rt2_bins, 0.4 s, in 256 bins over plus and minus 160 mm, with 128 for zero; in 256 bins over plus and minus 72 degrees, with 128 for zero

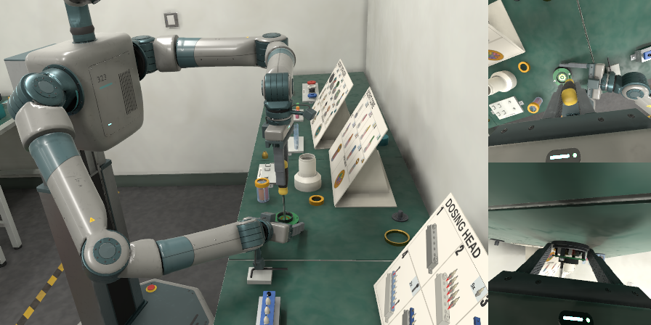R 601 46 18, 8 90 -44, -100 9 0, 91. L 611 16 193, 0 1 -100, 7 -100 -1, 29. Base. Camera 963 -1026 780, -37 82 -44, 93 37 -9

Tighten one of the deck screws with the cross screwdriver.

0 128 128 128 128 128 128 93 130 128 128 128 128 41 255 128 128 128
